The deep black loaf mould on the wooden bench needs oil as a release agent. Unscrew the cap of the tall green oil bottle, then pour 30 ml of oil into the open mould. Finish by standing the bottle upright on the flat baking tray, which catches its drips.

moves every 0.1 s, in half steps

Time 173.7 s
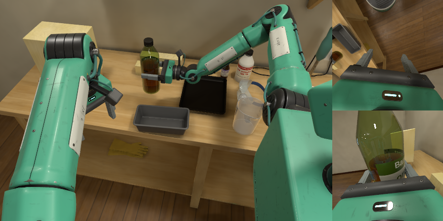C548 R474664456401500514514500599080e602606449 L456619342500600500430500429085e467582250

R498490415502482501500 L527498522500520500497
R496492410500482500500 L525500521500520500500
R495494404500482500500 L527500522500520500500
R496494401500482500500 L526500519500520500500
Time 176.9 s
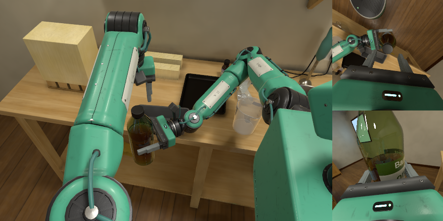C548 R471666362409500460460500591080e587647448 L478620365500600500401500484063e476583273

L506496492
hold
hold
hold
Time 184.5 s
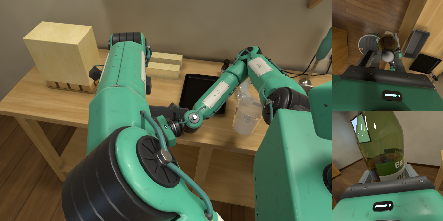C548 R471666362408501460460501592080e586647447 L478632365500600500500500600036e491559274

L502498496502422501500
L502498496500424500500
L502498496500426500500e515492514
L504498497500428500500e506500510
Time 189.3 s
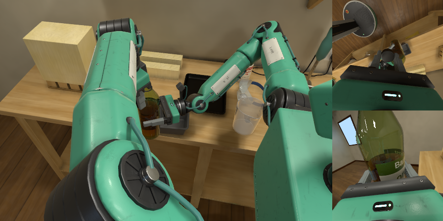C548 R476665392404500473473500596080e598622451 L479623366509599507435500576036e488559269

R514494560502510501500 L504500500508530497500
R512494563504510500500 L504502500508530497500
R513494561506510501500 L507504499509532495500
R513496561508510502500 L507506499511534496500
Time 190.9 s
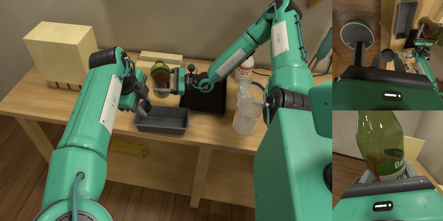C548 R486669446400500507506460591080e602598448 L484634371531592525528466590036e471582264

R512504535521510499500 L512518503517530501500
R511506532521510497500 L512518503517530501500
R509506528521510497500 L511518505517528501500
R508506526521510499500 L511518505517526501500
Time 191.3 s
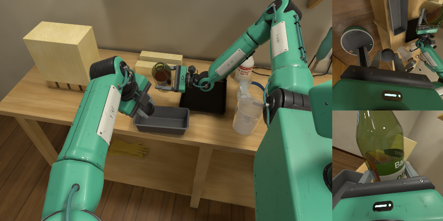C548 R488672453401500514512446583080e602599448 L486639373536589529548456576036e468590263

R508506521519508498500 L511516505517526501500
R508506520520508496500 L512516503519526502500
R507504517520508496500 L512518503519526502500
R507504512517508497500 L510516502517524501500
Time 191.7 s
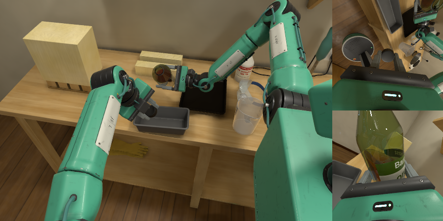C548 R489674458402501520515434574080e602601449 L488643375541585533562447558036e466598263

R506504510517508497500 L509514504517522501500
R505504509515506496500 L509514504517520501500
R503504508514504498500 L510514502517520501500
R504502506512504497500 L510512502516518503500
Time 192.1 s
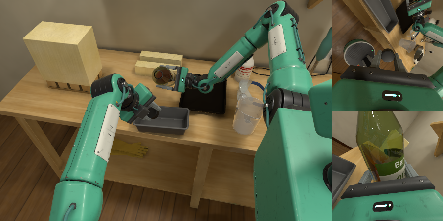C548 R490676461403500524517427566080e601603449 L489646376545581536570442542036e465605262

R505502503511504496500 L508512502514518502500
R504500502510504498500 L508510502514518502500
R504500502510504498500 L508510502514514502500
L508508502513512502500
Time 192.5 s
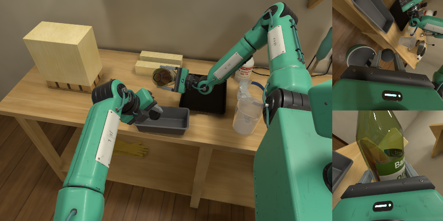C548 R490678462404500528517422560080e601604449 L491650378549578540576440525036e464611262

R504494497504500500500 L506508501511512501500
R502494496
L504500497502502501500
hold
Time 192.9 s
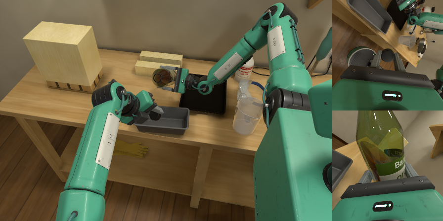C548 R490678462404500527517421559080e601605449 L491651379550577540577439519036e464614263

hold
L503496495
hold
hold
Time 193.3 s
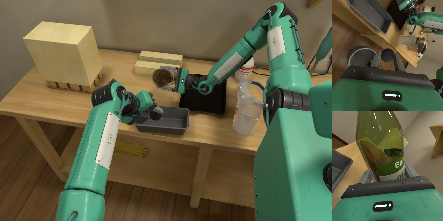C548 R490678462404500527517421559080e601605449 L491651378550577540577439519036e464614262

R503492495 L503496495
hold
hold
hold
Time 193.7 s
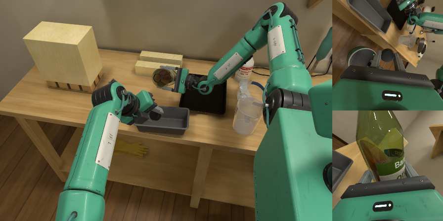C548 R490678462404500527517421559080e601605449 L491650378550577540577439519036e464614262

L504498497502502501500
R503494499503500499500 L504500497
R503496499 L504502497504504502500
R504496497504500500500 L505502498508506502500
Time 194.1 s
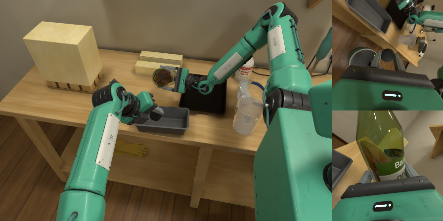C548 R490678462404500527517421559080e601604449 L491651378550576540578440517036e464614262

R504498497505500498500 L507502499510508502500
R503500499505500498500 L505504498510510502500
R503500499507500499500 L504506500511512501500
R503502499507500499500 L506508501513512502500
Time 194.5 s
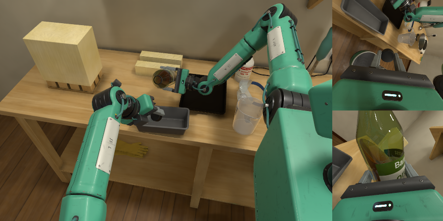C548 R490680463404500527516418555080e601605449 L492653379553573542580440504036e464618262

R503502499508500497500 L508508502516514503500
R504502500508500497500 L509510500518516504500
R504502500508500497500 L509510500518516504500
R502502501510500498500 L508510502518516504500
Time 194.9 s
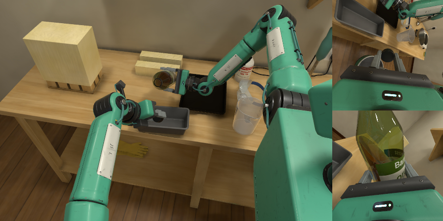C548 R491682464404501527514415551080e601607450 L494656380556569545581443487036e464624262

R502504501510500498500 L507508503520516505500
R502504501510500498500 L507510503522518504500
R504504500510502498500 L508508502522518504500
R504504500510500498500 L508508502524516505500
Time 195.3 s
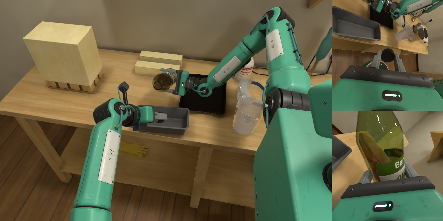C548 R491684464404500528513412545080e600609450 L495658382560563549580450467036e465632262

R504504500511500496500 L508508502523516507500
R503504499511500496500 L507508499523516507500
R503504499510500498500 L507506499523516507500
R503504499510500498500 L506506501524516505500
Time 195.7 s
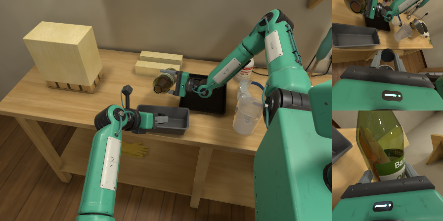C548 R491686465404500528511409539080e600611450 L496660383563557552577461449036e466639261

R503504499511500496500 L506504501524516505500
R502504501511500496500 L506504501523514507500
R503502499510500498500 L507502499523514507500
R504502497508500497500 L507502499522512506500
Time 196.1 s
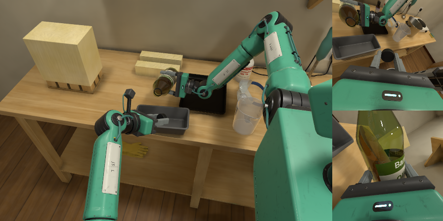C548 R491688466404500528509406532080e600613450 L496661384567551554572475435036e468646261

R504502497508500497500 L504500500522512506500
R503502499507500499500 L504500497520510505500
R503502499507500499500 L504498497518508504500
R502500496508500497500 L504498497518508504500
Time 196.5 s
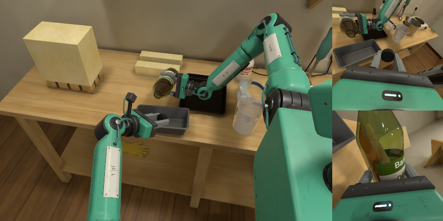C548 R491690466404500528508404528080e600615450 L497662384569546556568487428036e470651261

R502498496507500499500 L504498497515508505500
R502498496507500499500 L504498497513506504500
R503498499 L504496497512506503500
R503498499503500499500 L502496496510504502500
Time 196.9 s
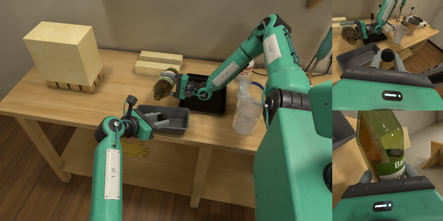C548 R491691466404500528507403524080e600616450 L497662384571541557563498423036e471654261

R502496496503500499500 L502496496505502503500
L504496495504502502500
hold
L502498496
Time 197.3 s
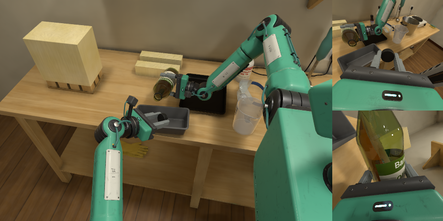C548 R491691466404501528506403524080e600616450 L497662384571541557563500422036e471655261

L502498496
hold
hold
hold
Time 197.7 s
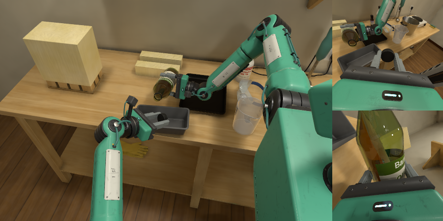C548 R491691466404501528506403524080e600616450 L497662384571541557563500422036e471655261

L502498496
hold
L504498497
L504498497
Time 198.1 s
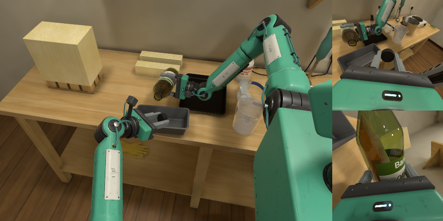C548 R491691466404501528506403524080e600616450 L497662384571541557563500422036e471655261

hold
hold
hold
R502494496503500499500
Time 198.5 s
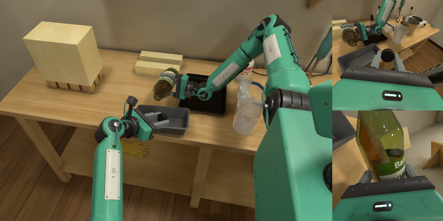C548 R491691466404501528506403524080e600616450 L497662384571541557563500422036e472655261

R504494497504500500500
hold
R502494496503500499500
R502494496
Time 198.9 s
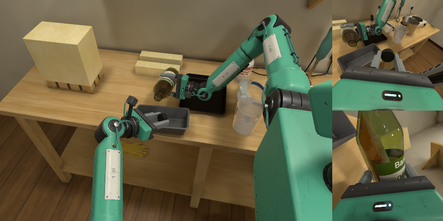C548 R491692466404501528506403522080e600616450 L497662384571541557563500422036e472655261

R502494496504500500500
hold
R502494496504500500500
hold
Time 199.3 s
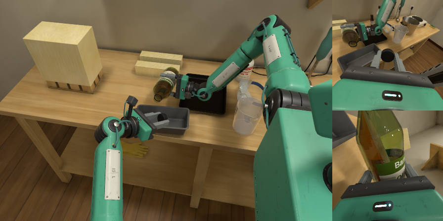C548 R491692466404500528506402520080e600616450 L497662384571541557563500422036e471655261

R503492499503500499500
R503492499503500499500
R502494496503500499500
hold
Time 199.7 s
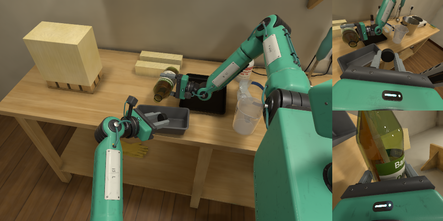C548 R491692466404500528505402519080e600616450 L497662384571541557563500422036e471655261

hold
hold
R502492496
hold
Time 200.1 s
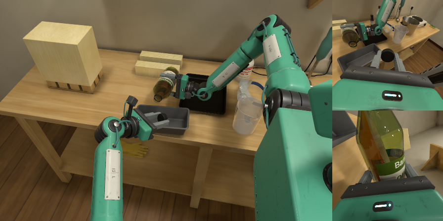C548 R491692466404500528505402519080e600616450 L497662384571541557563500422036e471655261

hold
hold
hold
hold
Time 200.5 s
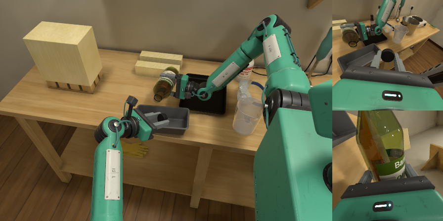C548 R491692466404500528505402519080e600616450 L497662384571541557563500422036e471655261

hold
hold
hold
hold
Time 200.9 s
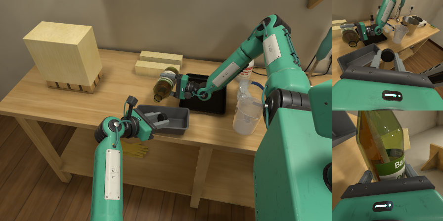C548 R491691466404500528505402519080e600616450 L497662384571541557563500422036e471655261

R502494496503500499500
hold
R504494497504500500500
hold
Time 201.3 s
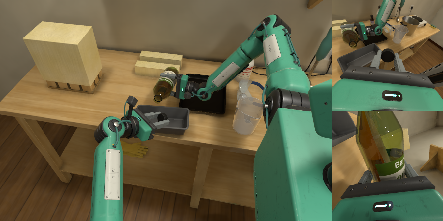C548 R491692466404500528505402517080e600616450 L497662384571541557563500422036e471655261

R502494496503500499500
R502492496503500499500
hold
hold
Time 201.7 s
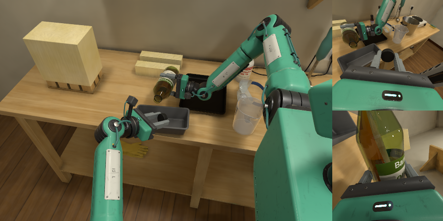C548 R491691466404500528504401516080e600616450 L497662384571541557563500422036e471655261

hold
hold
hold
hold
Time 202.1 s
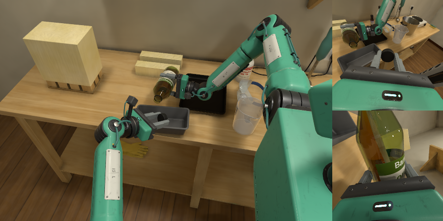C548 R491691466404500528504401516080e600616450 L497662384571541557563500422036e471655261

hold
hold
hold
hold
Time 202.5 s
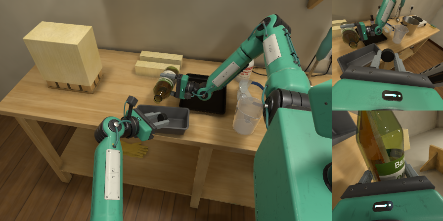C548 R491691466404500528504401516080e600616450 L497662384571541557563500422036e471655261

R502494496503500499500
hold
R504492497502500501500
hold
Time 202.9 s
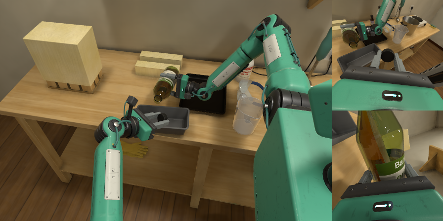C548 R492691466404500528504401515080e600616450 L497662384571541557563500422036e471655261

R502494496
hold
hold
hold
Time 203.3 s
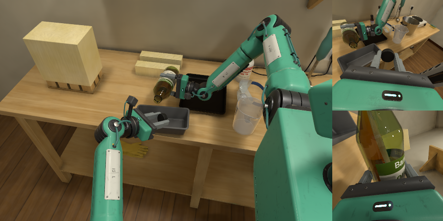C548 R491692466404500528504401515080e600616450 L497662384571541557563500422036e471655261

hold
R502494496500500500500
R502494496497500501500
hold
